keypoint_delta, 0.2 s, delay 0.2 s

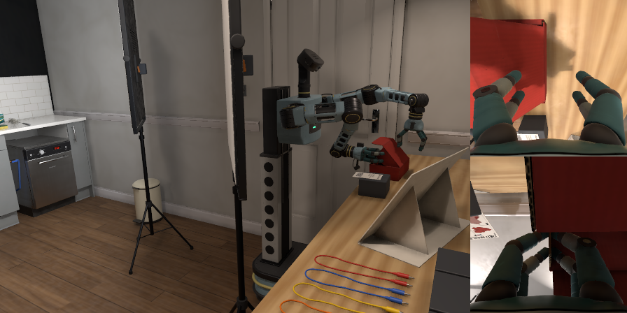R 690 464 1672, 80 6 -60, 60 -1 80, 0, tips 19 -4 130, 19 8 131, -19 8 130, -19 -4 130. L 837 420 1698, -6 100 5, 80 8 -59, 81, tips 18 48 131, 19 -48 131, -19 -48 131, -19 49 131. Base. Camera 1392, -1 25 97, 100 4 0

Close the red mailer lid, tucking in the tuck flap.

R501501499499500500499500500t500524484i500464472m500464472r500535472 L499493503510504491481496513t500510500i500490500m500490500r500510500 B500500500
